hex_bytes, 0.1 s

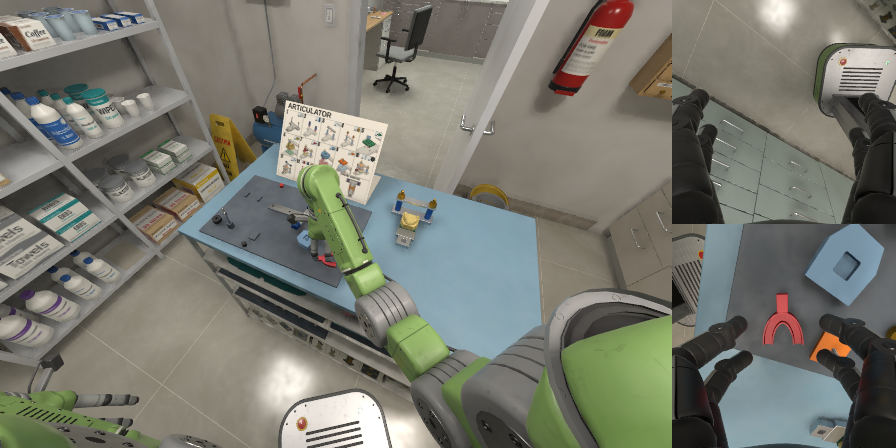R -38 617 423, 0 100 0, 3 0 100, 62, tips 19 -39 146, 18 39 146, -18 40 146, -18 -40 146. L -484 612 11, 0 100 0, 98 0 17, 126, tips 18 74 147, 18 -74 147, -18 -74 147, -18 74 147. Base. Head -10 50. Camera 698, 0 77 64, 100 0 0

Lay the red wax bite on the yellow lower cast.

8008008008008008007FE800800800800800800800800800800800800800800800800800800000800800800800800800800800800800800800800800800800800
